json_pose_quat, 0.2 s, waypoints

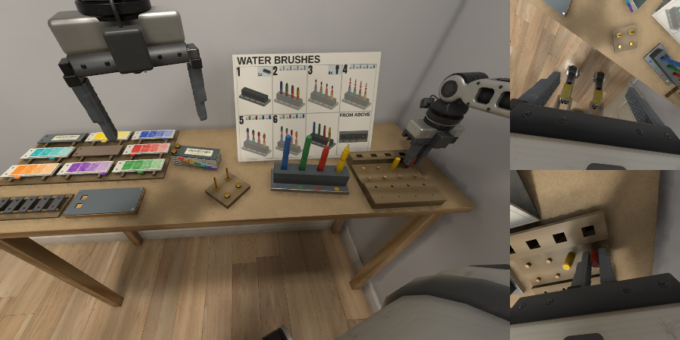R 336 -623 46, 0 0 -100, -35 -94 0, 14. L 403 -15 292, 0 0 -100, 0 -100 0, 110. Camera 114 -33 448, 65 -29 -71, -41 -91 0
{"right": {"position": [0.336, -0.623, 0.046], "rotation": [0.002, 0.984, -0.180, -0.001], "gripper": 0.014}, "left": {"position": [0.403, -0.015, 0.292], "rotation": [0.000, 1.000, 0.000, 0.000], "gripper": 0.110}}

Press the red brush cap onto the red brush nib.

{"right": {"position": [0.337, -0.621, 0.064], "gripper": 0.000}, "left": {"position": [0.403, -0.016, 0.292]}}
